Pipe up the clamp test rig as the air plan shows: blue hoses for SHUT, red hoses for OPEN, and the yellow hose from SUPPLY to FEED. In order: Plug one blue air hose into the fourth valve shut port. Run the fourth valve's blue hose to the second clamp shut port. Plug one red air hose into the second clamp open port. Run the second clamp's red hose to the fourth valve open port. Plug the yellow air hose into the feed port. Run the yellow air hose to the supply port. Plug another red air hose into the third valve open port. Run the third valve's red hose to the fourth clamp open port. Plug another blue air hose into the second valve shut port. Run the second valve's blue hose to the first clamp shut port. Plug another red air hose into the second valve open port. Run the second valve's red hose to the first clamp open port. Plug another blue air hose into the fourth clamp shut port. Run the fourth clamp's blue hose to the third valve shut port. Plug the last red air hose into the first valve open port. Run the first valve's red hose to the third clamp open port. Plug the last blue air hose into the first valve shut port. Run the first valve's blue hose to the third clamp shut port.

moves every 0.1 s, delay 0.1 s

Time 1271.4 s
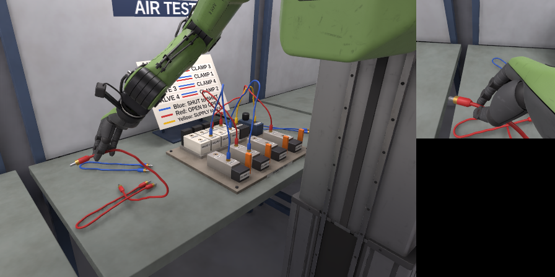C523 R436576404462589474454506588000t520538625i522557627m506533591r490539606e497508456

R508501494502489496500
R508500495502489497500
R508500495502489497500
R508500495503489496500
R508500495503489496500
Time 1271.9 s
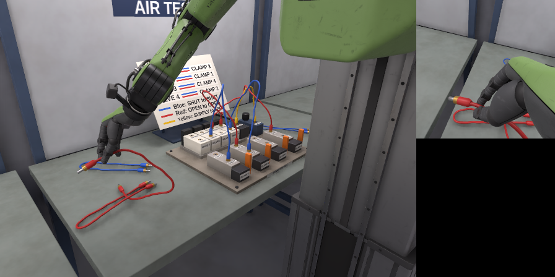C523 R441576401473592471436505577000t520538625i522557627m506533591r490539606e494501459

R508500496503490497500
R507500496504490497500
R507500496504489497500
R507500496503489497500
R506500497504489497500
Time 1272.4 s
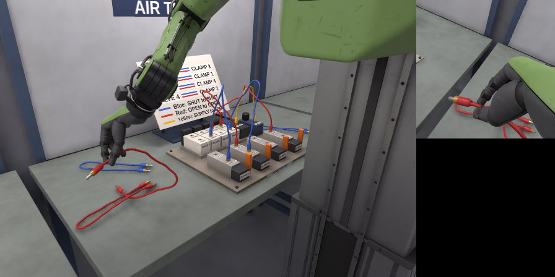C523 R445576399484595473422505563000t520538625i522557627m506533591r490539606e490495459

R506500497504489497500
R506500497504490497500
R506500497505490497500
R505500498505489498500
R504500499505490498500
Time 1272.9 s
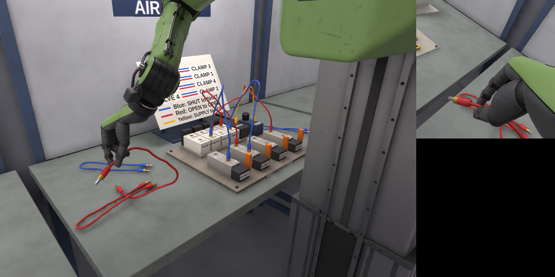C523 R448576398494597478411504546000t520538625i522557627m506533591r490539606e485490459

R504500499505490498500
R503500499505490498500
R502499500506490498500
R502500501506490498500
R502500500506490498500
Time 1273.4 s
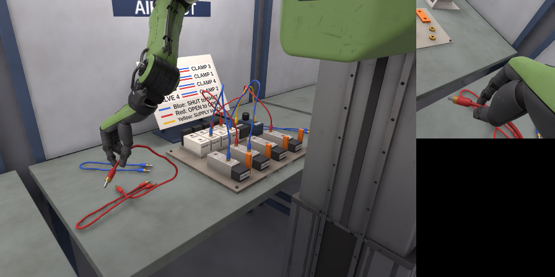C523 R450576398500599488404504529000t520538625i522557627m506533591r490539606e478484456

R501500501506490499500
R501500501506490499500
R501500501506490499500
R500499501507490499500
R499499502507491499500
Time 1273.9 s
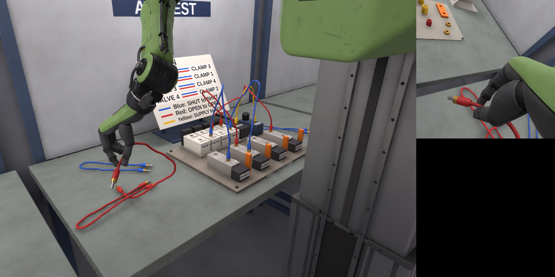C523 R451576399504600500401504510000t520538625i522557627m506533591r490539606e473480454

R499499501506492500500e498498499
R499500501505494500500
hold
R500500501501499500500
R500500500
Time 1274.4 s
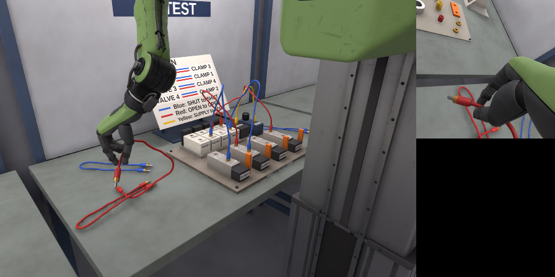C523 R450576400504599509400504498000t520538625i522557627m506533591r490539606e469478451

hold
hold
hold
hold
B500500492
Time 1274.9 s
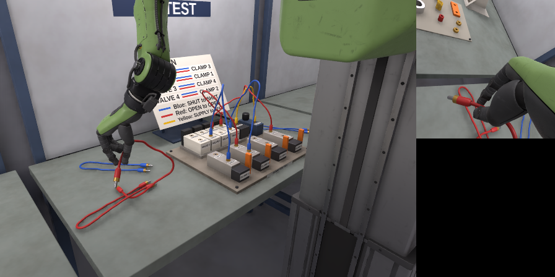C523 R450576400504599510400504498000t520538625i522557627m506533591r490539606e469478451

B500500477
B500500461
B500500448
R502500502 B500500438
B500500431
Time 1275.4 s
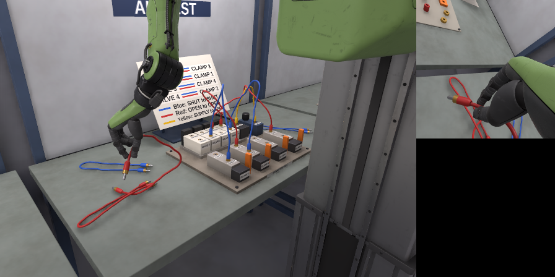C523 R455576411505599509400504508000t520538625i522557627m506533591r490539606e479477460

B500500430
B500500433
B500500439
B500500449
B500500463
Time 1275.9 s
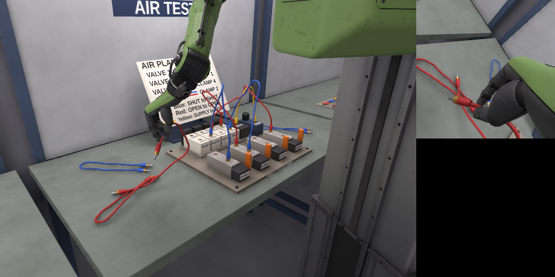C523 R471576436507599508406504533000t520538625i522557627m506533591r490539606e508478478

R499499499 B500500479
hold
hold
hold
hold
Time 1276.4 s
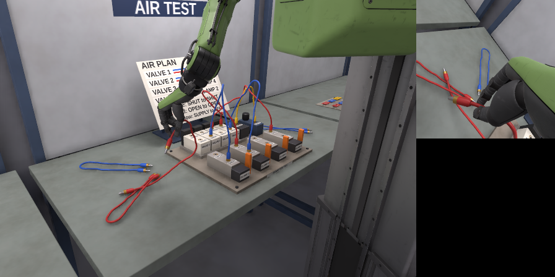C523 R477576443507599507408504540000t520538625i522557627m506533591r490539606e516478481

hold
hold
hold
hold
hold
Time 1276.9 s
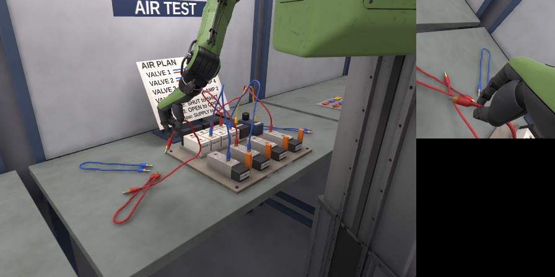C523 R477576443508599507408504540000t520538625i522557627m506533591r490539606e515478481

hold
hold
hold
hold
hold
